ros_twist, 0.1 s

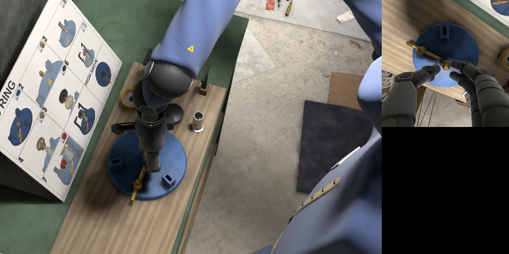R 528 133 73, 0 0 -100, 71 -70 1, 22, tips 0 -23 177, 15 22 178, -15 21 178. Camera 103 640 1428, 26 -40 -88, -78 -63 6

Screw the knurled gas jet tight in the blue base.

twist: {linear: {x: 0.016, y: -0.011, z: 0.005}, angular: {x: 0.00, y: 0.00, z: 1.85}}
gripper: {position: 0.021}
thumb: {thumb_x: 0.000, thumb_y: 0.000, thumb_z: 0.000}
index: {index_x: 0.000, index_y: 0.000, index_z: 0.000}
middle: {middle_x: 0.000, middle_y: 0.000, middle_z: 0.000}
